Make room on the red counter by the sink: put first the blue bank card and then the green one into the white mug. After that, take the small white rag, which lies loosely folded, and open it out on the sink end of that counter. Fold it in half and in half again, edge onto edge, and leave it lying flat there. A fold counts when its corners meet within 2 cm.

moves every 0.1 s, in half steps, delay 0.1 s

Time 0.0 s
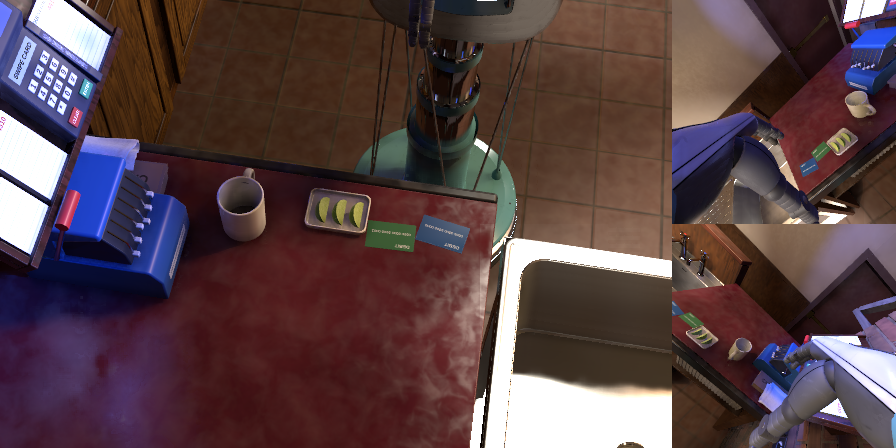C560 R441802551500600500483500401096t515488623i521606624m504606625e429801626 L533809524500600500517500599096t515512623i521394624m504394625e609775542

hold
R500504500 L500504500e498510496
R500514500e498522490 L500514500e495534488
R499530499e498542485 L499530499e490558481
R500546497e498556485 L500544497e489572479
R500554497e497560489 L500554497e490578478
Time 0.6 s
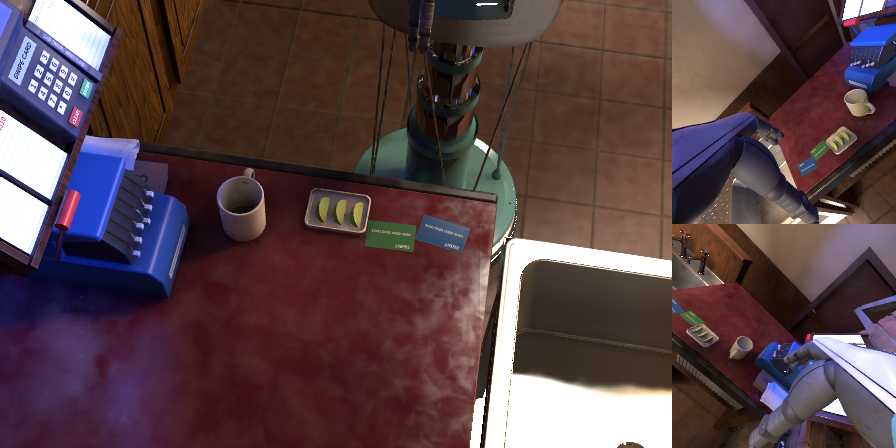C560 R441807551500600500483500401096t515488623i521606624m504606625e428806625 L533814524500600500517500599096t515512623i521394624m504394625e608781540

R500556500e497560492 L500556500e489576479
R500548500e497554492 L500550500e491566484
R500542500e498548490 L500544500e491558486
R500538500e499542492 L499538499e491552489
R500540500e498544493 L500540500e491554489
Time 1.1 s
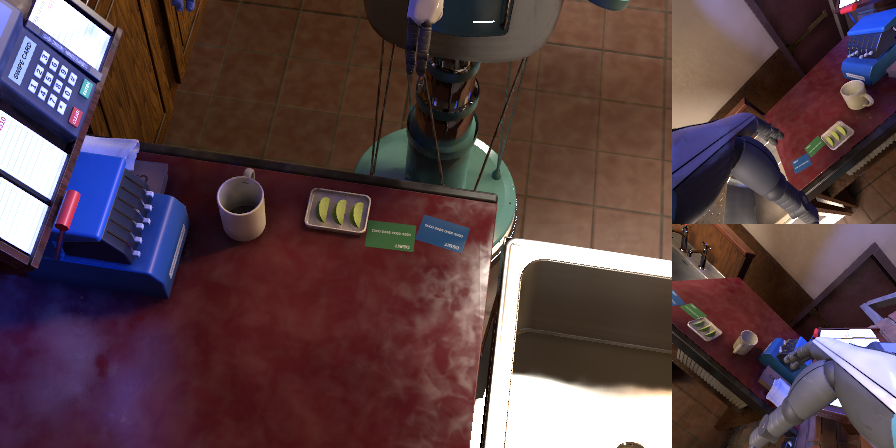C560 R441820550500600500483500401096t515488623i521606624m504606625e428821623 L533827524500600500517500599096t515512623i521394624m504394625e606799535

R500540500e498546490 L500540500e491554489
R500540500e499546489 L500540500e491554489
R500542500e498548490 L500542500e489560488
R500544500e498552487 L500546500e488566487
R500540500e497554482 L500540503e489556488
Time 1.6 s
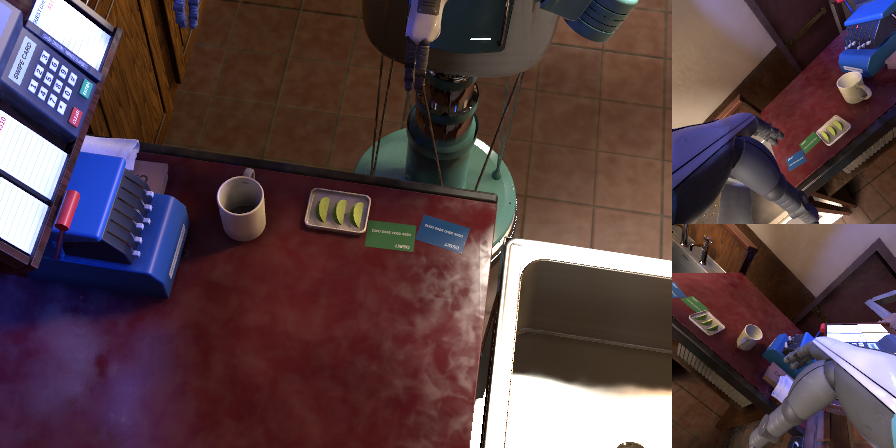C560 R441830550500600500483500401096t515488623i521606624m504606625e427833621 L533838524500600500517500599096t515512623i521394624m504394625e604814532

R500528500e499546477 L500528503e493536493
R500514503e499528483
hold
hold
R500500500
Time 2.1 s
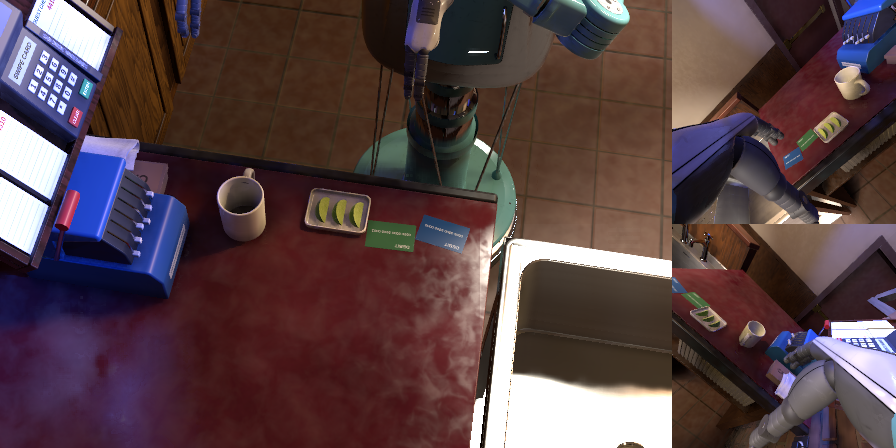C560 R441835551500600500483500401096t515488623i521606624m504606625e427842617 L533842524500600500517500599096t515512623i521394624m504394625e602822530

hold
hold
R505514497490496499500t500504501i500496501m500496500 L505510491501506501500t500496501i500504501m500504500e517498496
R512528492480494498500t500510501i500490501m500490500 L509518481501512501500t500490501i500510501m500510500e536498492
R519542490472492499500t500511501i500488501m500488500 L514526472503518503500t500489501i500512501m500512500e548496491
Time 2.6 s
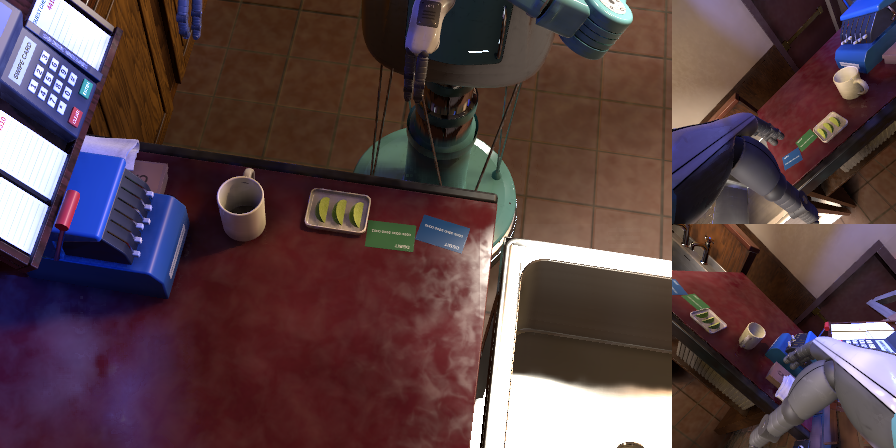C560 R442837550500600495485496401096t515490624i521603625m504604625e427843619 L533844523500600501519499598096t515510624i521397625m504396625e603822530

R523550489467490498500t500512500i500488500m500488500 L516530466503522503500t500488500i500512500m500512500e555502490
R522556487464488498500t500512500i500489500m500488500 L518532462504522501500t500488500i500511500m500512500e555508490
R523556486463488497500t500512500i500489500m500488500 L518532462506524502500t500488500i500511500m500512500
R523556486462488498500t500514500i500488500m500488500 L518532462504524504500t500486500i500512500m500512500
R523556486462488498500t500512500i500489500m500488500 L517532459504522504500t500488500i500511500m500512500
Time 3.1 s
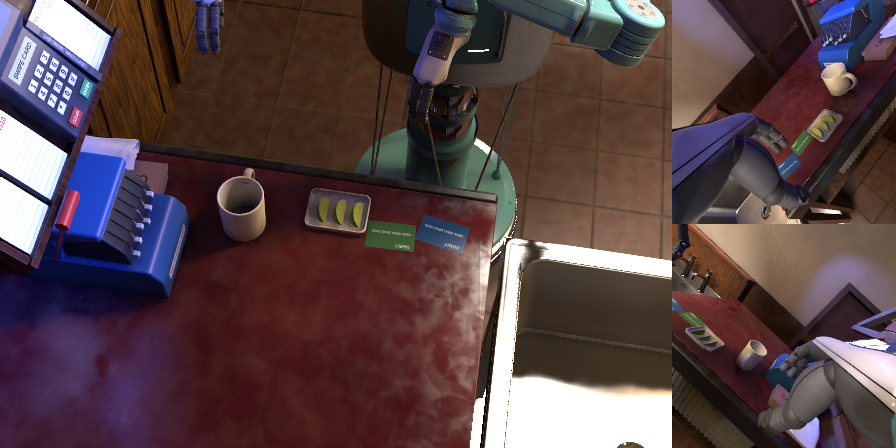C560 R448850546503594467493467406061t515508624i521584626m504585625e431845645 L537851514498600504538496592061t515492624i521416626m504415625e616824527

R523556486463488497500t500511500i500488500m500488500 L519532461503522503500t500489500i500512500m500512500
R522556487463488497500t500509500i500488500m500488500 L518532462503522503500t500491500i500512500m500512500
R523556486463488497500t500509500i500487500m500488500 L516534464503524503500t500491500i500513500m500512500
R523556486462488498500t500509500i500494500m500493500 L518534462504524501500t500490500i500506500m500507500
R523556486462488498500t500509500i500494500m500495500 L518532462506522502500t500491500i500506500m500505500
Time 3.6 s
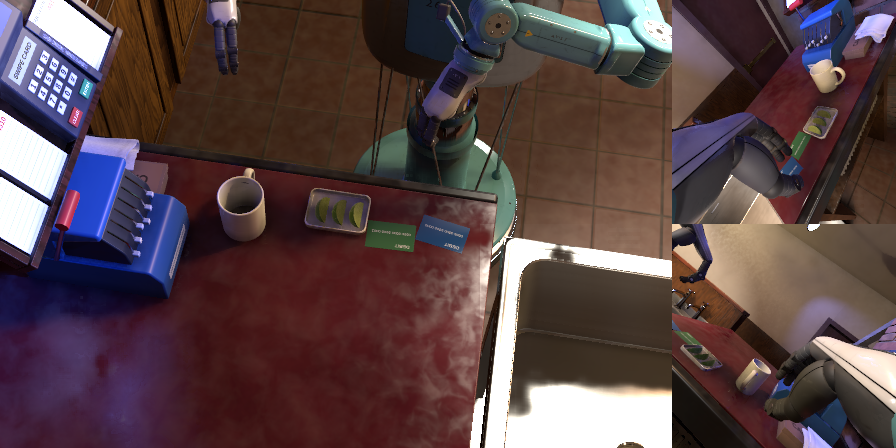C560 R454864541509578438502438422028t515524624i521566626m504567626e438847660 L542860504497600508557495582028t515476625i521434626m504433625e626834525

R525554487463488497500t500504500m500496500 L515532462504522504500t500496500m500504500
R526554486464488498500i500499500m500499500 L513532464503522503500t500500499m500501500
R530554484464488498500t500504499i500496499m500497499 L515532465503522503500t500495498i500505498m500503499
R533552484464488498500t500502500i500499500m500499500 L514532467503524503500t500498500i500500499m500501500
R539546486467486498500t500503499i500497499m500498499 L512530471503522503500t500497500i500502500m500502500
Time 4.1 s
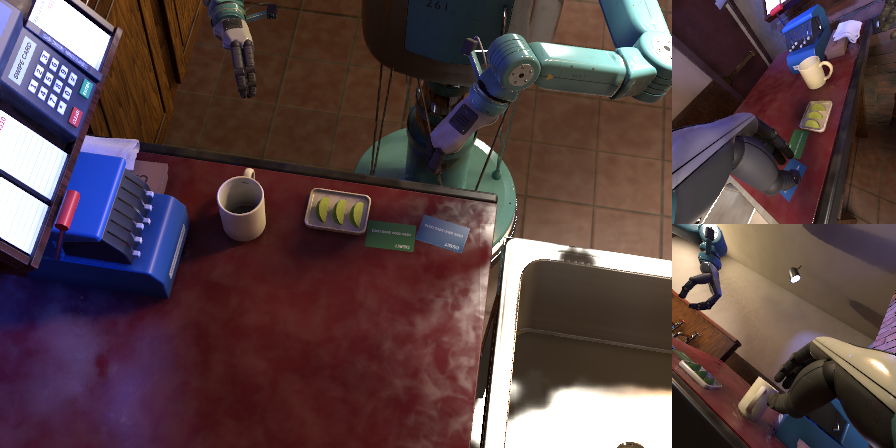C560 R461876536518553417507415448016t515531624i521562625m504563625e441869660 L546868495497599512572493569015t515469623i521440625m504437625e631843524

R539534492476484497500t500499500i500501500m500500501e470478465 L510524477503516503500t500494499i500503499m500502499
R526526491484490497500t500499500e440416447 L506516484501510501500t501489497i500507498m500504498
R515524489489498498500e441412434 L503512487501506501500t500502500i500498500m500499500
R515522489489498498500e456438429 L502512489501506501500t499505502
R523522489489494498500m500500499e461446417 L505516488500506500500t499508502i500494502
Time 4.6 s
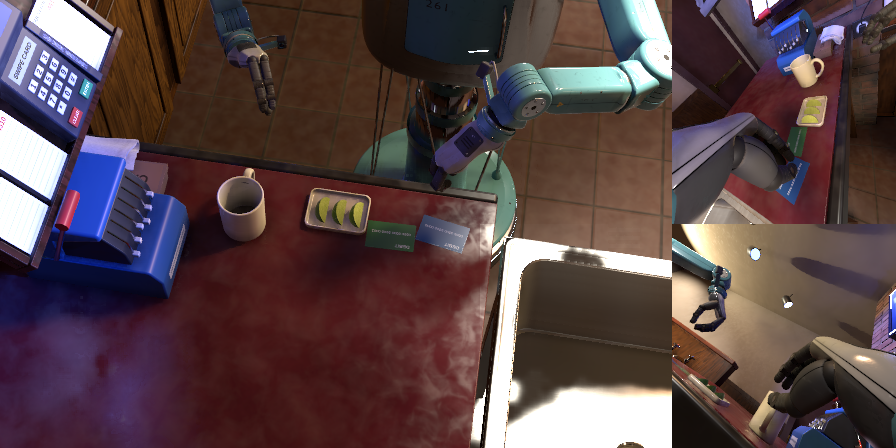C560 R469883533526536410509407465016t515531624i521562625m504563626e434864649 L548873490497599515580493560007t516463623i521442624m504440624e632848524

R550530483488486495500 L506522484
R577542477487478494500 L507530477
R595540475485474492500e493500333 L507534474
R603532477485474490500e511534360 L506532476
R606526479487474491500e523552390 L505530483
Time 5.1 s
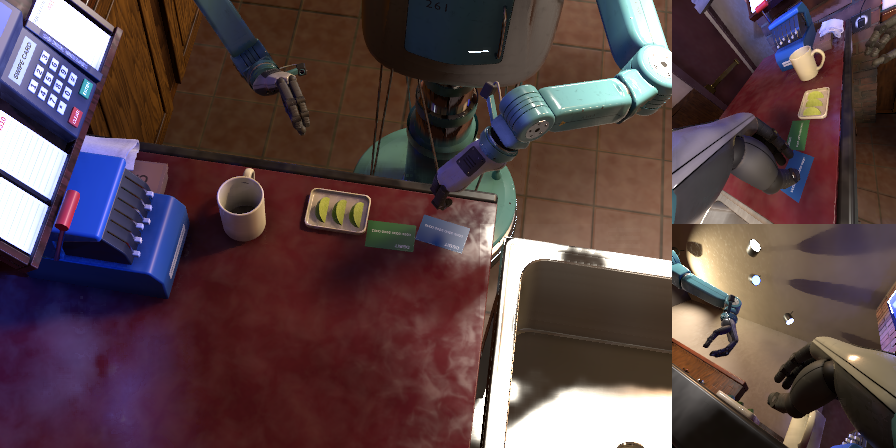C560 R486892528542523412509403478016t515531624i521562625m504562625e427855615 L549880485498599515581493558016t515469624i521438625m504438625e631851524

R604526480487476491500e530562409 L503528484500500500500
R605526478487476491500e539566417 L502530483
R605526478485476492500 L502532483
R602524478487476494500 L502530483
R598524480487476494500 L503530484
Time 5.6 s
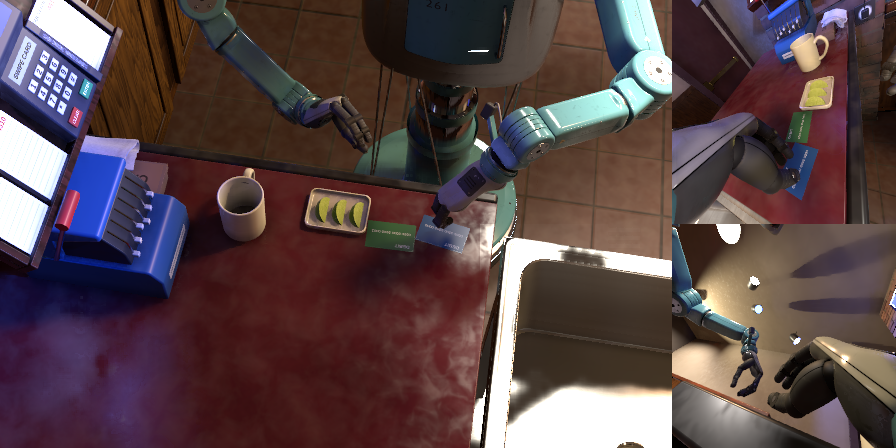C560 R514898523562508422504400493016t515531624i521562625m504562625e436870589 L550888480498599515581493558016t515469624i521438625m504438625e630855524

R583520482490480494500e557538436 L502524489
R563514486493484496500e547526450 L501518490
R535508494497490497500e527512473
hold
R500502500500500500500 L500500500
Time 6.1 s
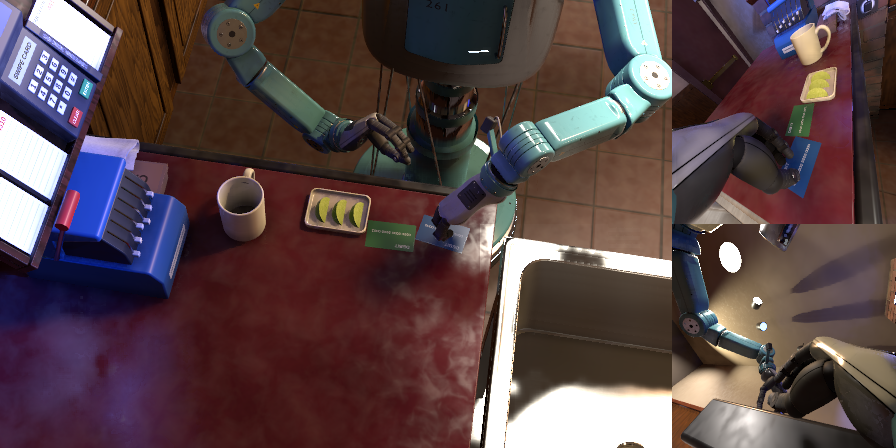C560 R531901520573500431500400500016t515531624i521562625m504562625e448879575 L550892478498599515581493558016t515469624i521438625m504438625e629857524

hold
R500500500
L500506500
L500516500
L501526499
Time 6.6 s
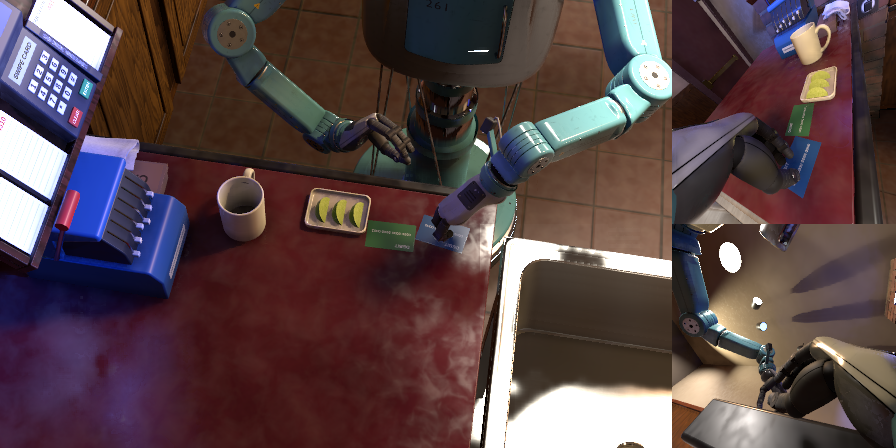C560 R531901520572500431500400500016t515531624i521562625m504562625e448879575 L550893478498599515581493558016t515469624i521438625m504438625e629858524

L501528499e500510500
L500522497e501506501
Le500502500
hold
hold
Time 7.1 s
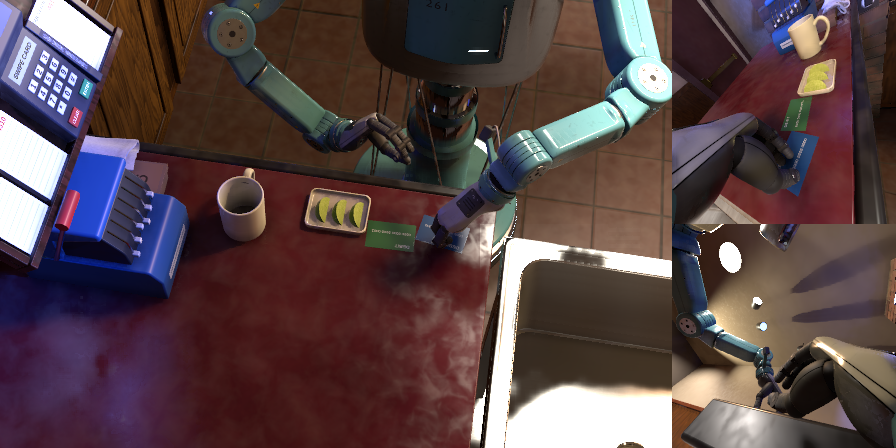C560 R531901520572500431500400500016t515531624i521562625m504562625e448879575 L550898477498599515581493558016t515469624i521438625m504438625e630860524

L501506501m500499501
L501508501
hold
hold
L504508517
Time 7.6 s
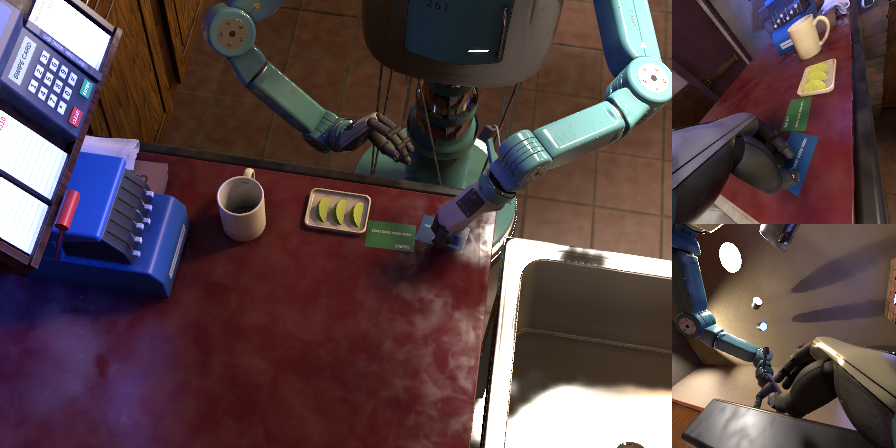C560 R531901520572500431500400500016t515531624i521562625m504562625e448879575 L550898477497599514581494558016t515469624i521438625m504439624e630860524

L508508534m500498502
L510508549
L512508559
L514508566m499497502
L514508566
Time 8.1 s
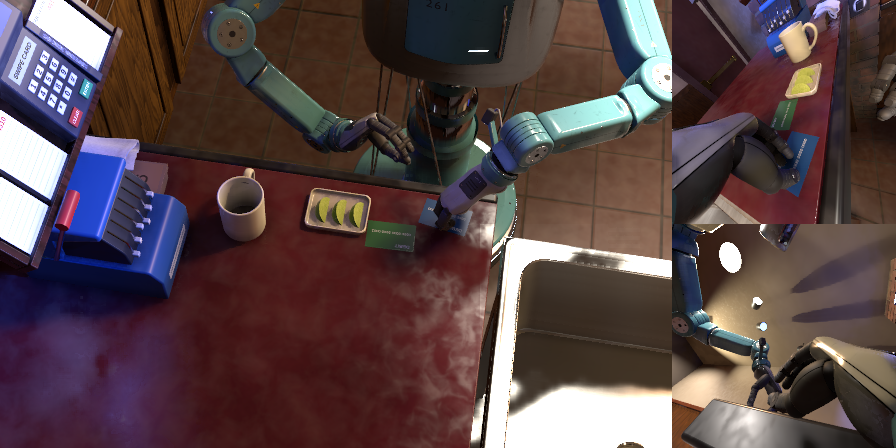C560 R531901520572500431500400500016t515531624i521562625m504562625e448879575 L552898487497599514581494558015t515469624i521438625m504439625e636861525

L515508564m499496502e536500511
L514508563
L512508553m500496502
L508510542
L506510524m501497502
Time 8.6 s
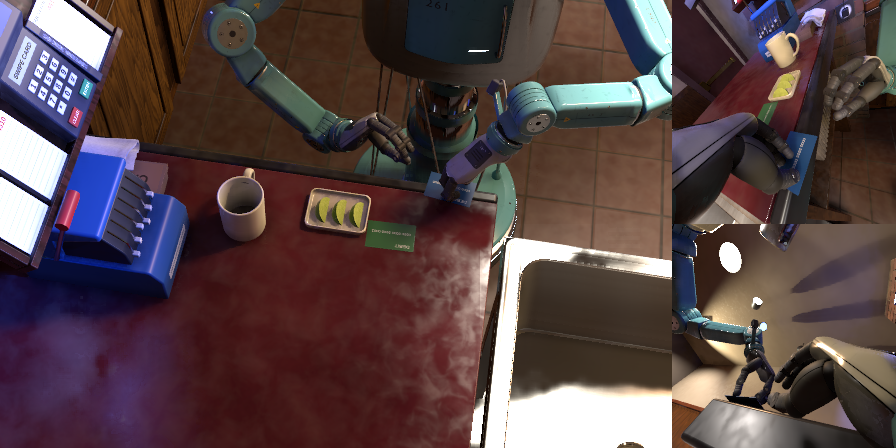C560 R531901520572500431500400500016t515531624i521562625m504562625e448879575 L555898502497599513581494558016t515469624i521438625m503438625e645861528

L503510511
hold
hold
Lm500496503
L501508501
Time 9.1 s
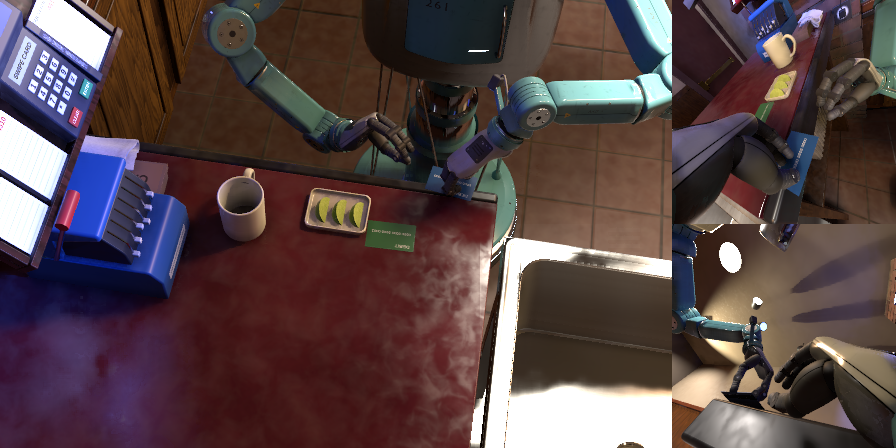C560 R531901520572500431500400500016t515531624i521562625m504562625e448879575 L556898504497599514581494558016t515469624i521438625m504439625e646862529

Lm500495503
R509502492
R527502481
R540504474
R543504469 Lm499494503
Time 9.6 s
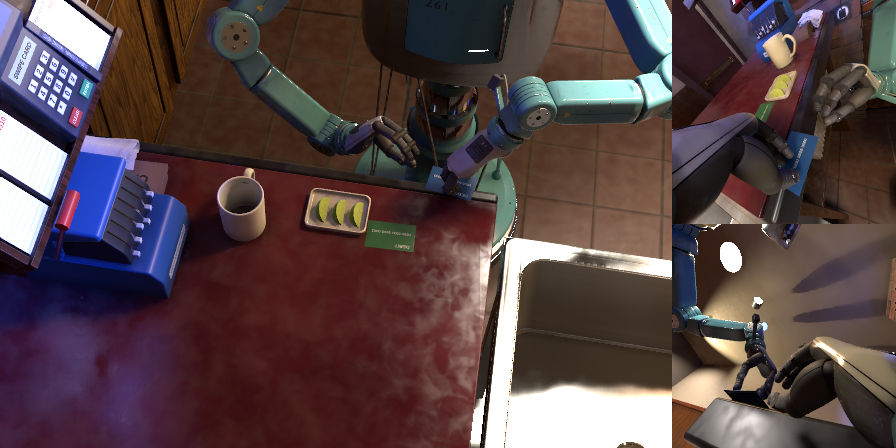C560 R535901518573500431500400500016t515531624i521562625m504562625e450880573 L556898504497599514581494558016t515469624i521438625m505439625e646862529

R543504469
R543504469e537510471
R534504477
R518502489
hold
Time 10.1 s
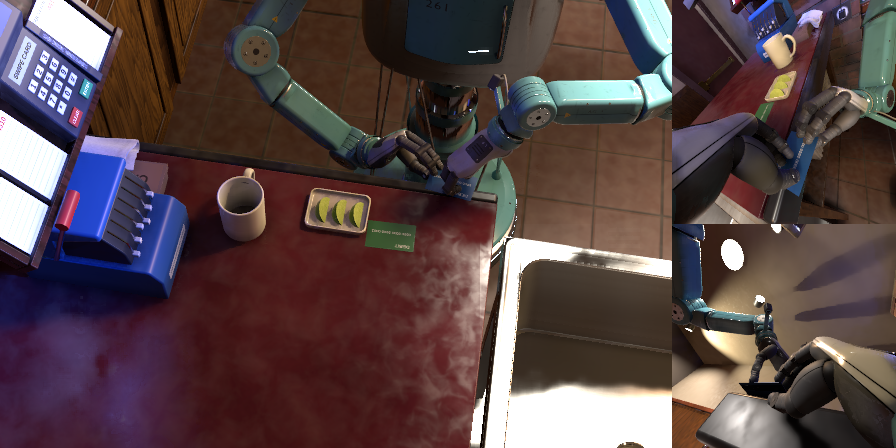C560 R545902511572500431500400500016t515531624i521562625m504562625e459884567 L556898504497599514581494558016t515469624i521438625m504438625e646862528

Lm500493502
Rt500504500i500496500m500496500
hold
Rt500504500i500495500m500496500
Rt500504500i500495500m500495500 Lm500494503
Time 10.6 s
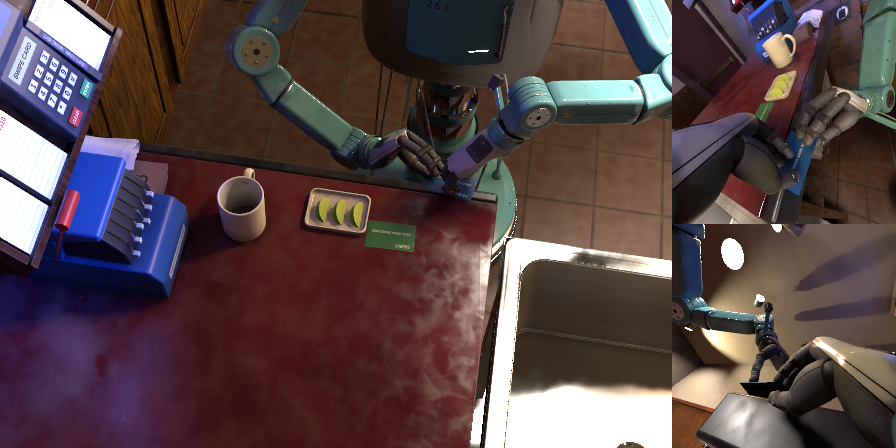C560 R545902511572500431500400500010t515534624i521559625m504559625e459884567 L556898504497599514581494558016t515469624i521438625m504438625e646862528

Rt500504500i500495500
Rt500504500i500495500m500495500
Rt500504500i500495500m500495500
Rt500504500i500497500m500495500
Rt500504500i500500499m500501500
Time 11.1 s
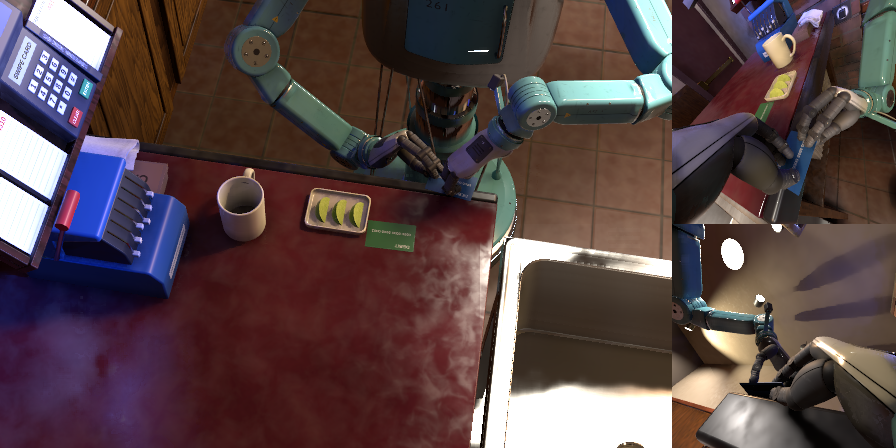C560 R545902511572500431500400500000t515539624i521553626m504554626e459884567 L556898504497599514581494558016t515469624i521438625m504438625e646862528

R500502497t500505498i499494498m500498499
Rt502518492i498486494m500493496 Lm499494504
Rt503529485i498477490m501487494
Rt504532483i498475487m501487493
hold
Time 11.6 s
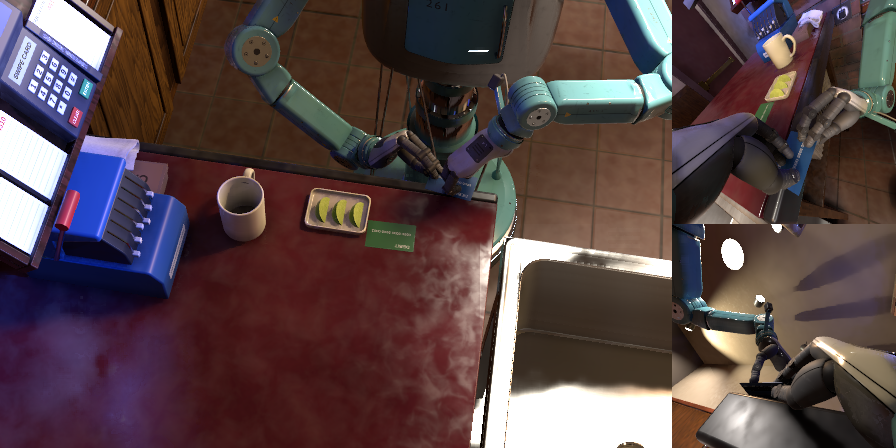C560 R545902511572500431500400500000t515542624i520551626m504552625e459884566 L556898504497599514581494558016t515469624i521438625m504438626e646862528

L500510500m500493503
Rt504532483
hold
hold
R496498502 L503486497
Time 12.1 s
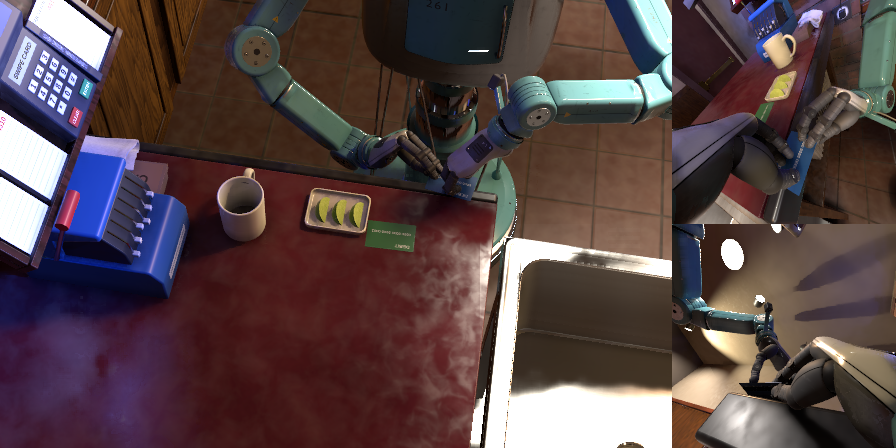C560 R545902511572500431500400500000t515542624i521551625m503552625e459884566 L556898504497599514581494558016t515469624i521438625m504438626e646862528

R485492505502500504500 L505462491
R458470508504498517500 L499450483m500498500
R433448510505496528500 L492454479m500504497
R420436506506496535500e411394549 L486466474m500506497
R422438503508496536500 L481474470
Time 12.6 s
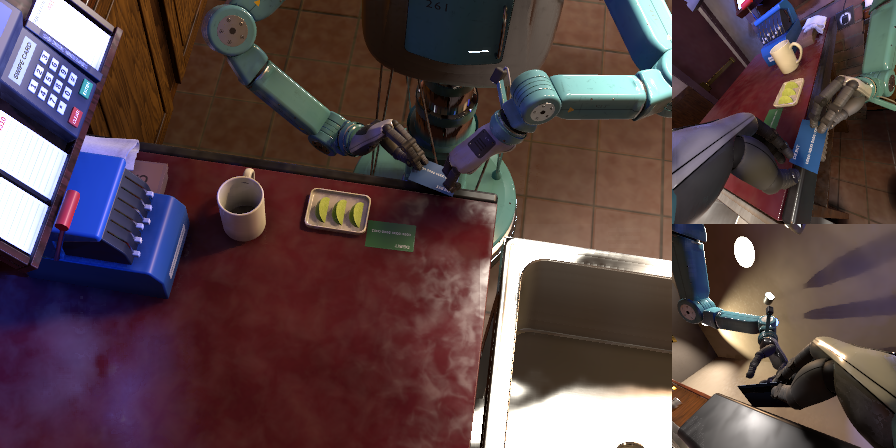C560 R535895512572512432514401498000t515541624i521550625m503552625e449875571 L555889501498599515581493558018t515469624i521438625m504434627e645858527

R432442498508496536500e436412566 L480482474
R439448494506496535500e451428564 L480490480
R443452489506494535500e463436560 L479494479
R445452486508494536500e472444555 L476498479
R445452483508496536500e479450551 L475500477
